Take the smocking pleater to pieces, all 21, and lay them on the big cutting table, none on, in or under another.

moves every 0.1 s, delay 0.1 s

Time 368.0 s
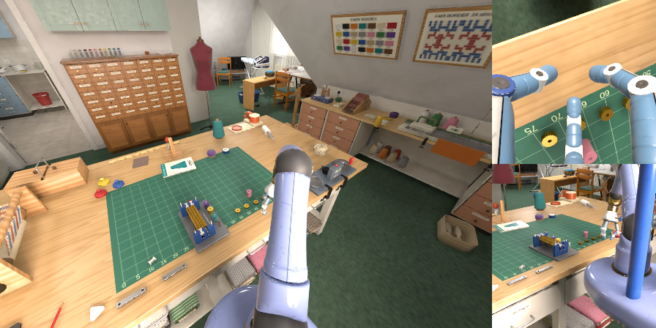C537 R523670388477594475405483525039t500472646i524514647m476514647e527564335

R474465488504515492500
R472471487504515493500
R471476488504515494500
R472483488505515494500
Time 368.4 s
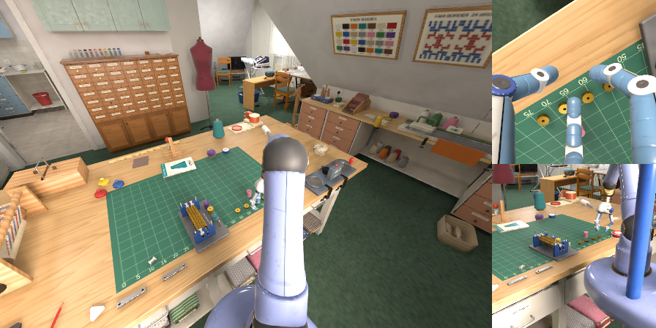C537 R513658384483597485410491542039t500472646i524514647m476514647e519554324

R472488488505515494500
R473492488505515494500
R473495488506515495500
R472497488507515495500
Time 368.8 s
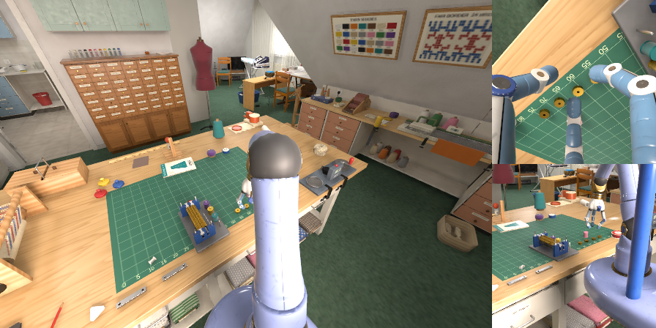C537 R500653379491600498423494563039t500472646i524514647m476514647e510545310

R473498487507516496500
R473499487507516497500
R474499487507516497500
R473499487508515497500
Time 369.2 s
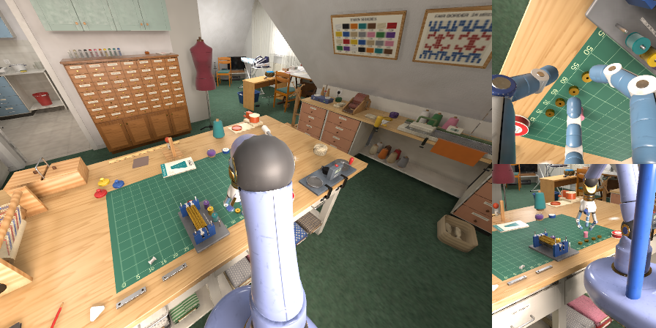C537 R489652374497599510439491579039t500472646i524514647m476514647e505542302

R472498487508515497500
R473498487508515498500
R473499486508516499500
R472499486509516499500
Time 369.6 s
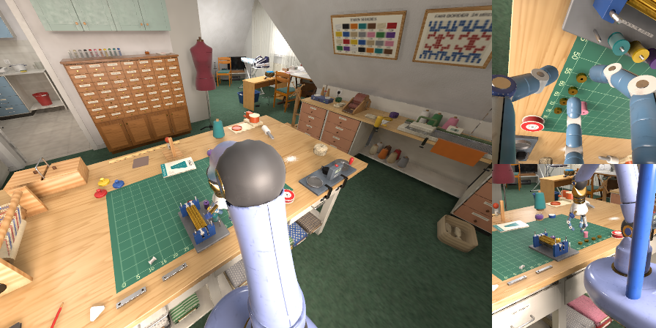C537 R477651369504598522458482589039t500472646i524514647m476514647e500541295

R472500487509515499500
R471500487510515500500
R472500487510515500500
R473499487510515501500
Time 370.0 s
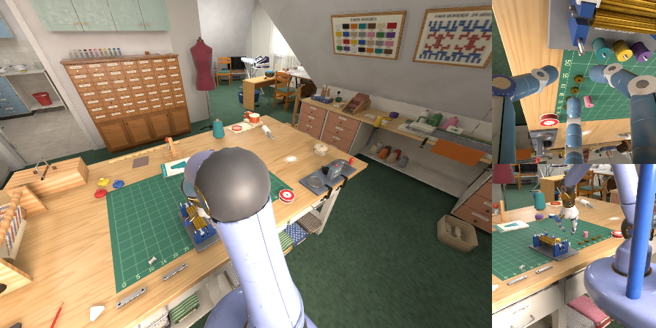C537 R465651364512594533478470593039t500472646i524514647m476514647e493541290

R474500487510514501500
R476508488509512502500
R480516491508510501500e471510493
R489521495504506501500
